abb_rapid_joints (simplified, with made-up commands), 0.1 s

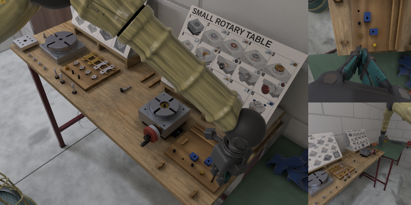R joints 126 26 -49 79 -141 57 -140, 608 -822 952, 4 10 -99, 91 -41 0, 4. Torso joints 655. Base. Camera 181 -946 1650, 53 45 -71, 65 -76 0
MoveAbsJ [126.1,25.9,-49.2,79.3,-141.0,57.1,-139.9], v10, fine, tool0;
g_MoveTo 4.0;
Set_torso [655.0];
Set_base [0.0,0.0,0.0];

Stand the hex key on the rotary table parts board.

MoveAbsJ [126.1,26.3,-49.1,78.9,-141.0,57.6,-139.9], v20, fine, tool0;
g_MoveTo 0.0;
